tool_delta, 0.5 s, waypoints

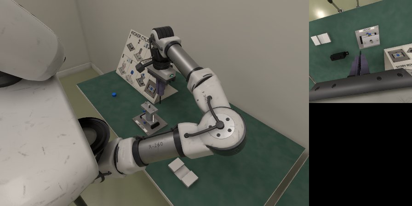R 28 452 583, 0 100 0, -62 0 78, 4. Base. Camera 669, 1 66 75, 100 -1 0

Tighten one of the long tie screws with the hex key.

R516575504500500500496 B500500500
